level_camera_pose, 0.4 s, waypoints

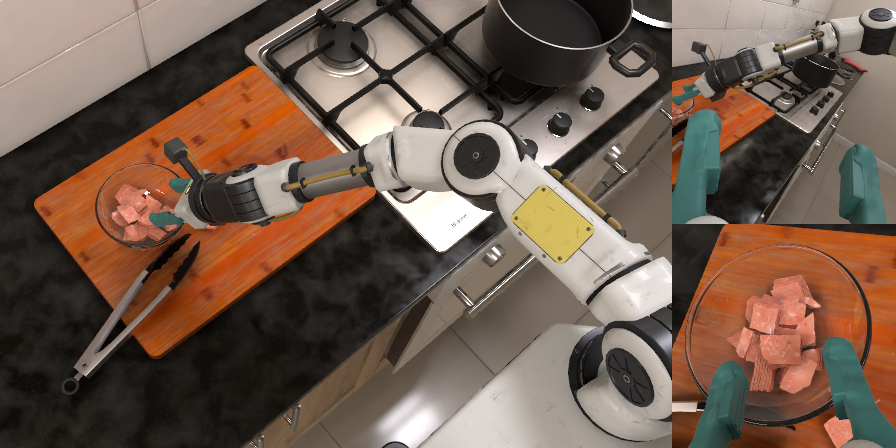R -158 1033 533, -66 70 27, 38 -1 93, 46. L -122 788 102, 37 7 93, 93 -9 -37, 72. Camera 1138, 8 89 44, 100 -9 0
R461758383434570527538499593046 L469697276537507593593491463072

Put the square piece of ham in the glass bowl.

R477763387431573505507500600046
